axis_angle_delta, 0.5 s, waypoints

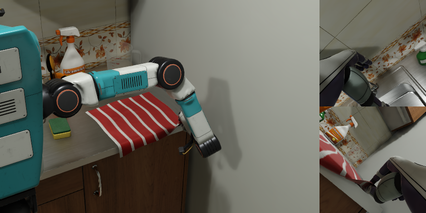R 164 -706 20, 74 -26 -62, 64 0 77, 0, tips 16 44 121, 17 57 121, 6 36 80, -8 28 66, -17 30 58. L 563 -97 309, 0 0 -100, -100 0 0, 93, tips 15 10 122, 21 -103 119, 4 -105 123, -13 -106 119, -28 -102 98. Camera -1085 204 1086, 70 -46 -54, -53 -85 3

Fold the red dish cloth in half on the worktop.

right position: 1.1 -0.1 2.0; rotation: 0.00 1.00 0.00 7.2; thumb: 0.5 3.4 -2.0; index: 0.7 -3.3 -1.8; middle: 0.1 -0.1 -0.6; ring: -0.1 0.1 -0.3; little: 0.0 0.1 -0.1
left position: 0.0 0.0 0.0
